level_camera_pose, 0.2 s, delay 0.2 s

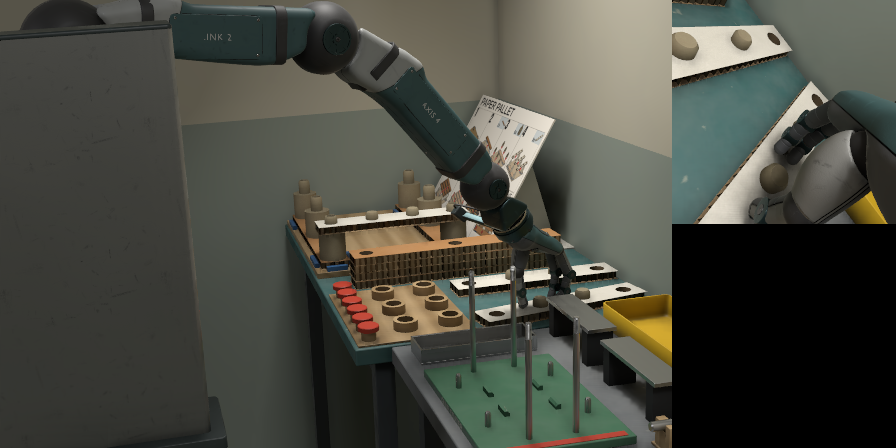R 304 545 1528, 0 100 0, 90 0 44, 47, tips 15 16 124, 21 78 125, 4 78 125. Base. Camera 563, -1 25 97, 100 6 0
R576636632500600500590500544047t500500500i500500500m500500500 B500500500

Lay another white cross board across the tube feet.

R576637632500600500590500544024t500512500i500488500m500487500
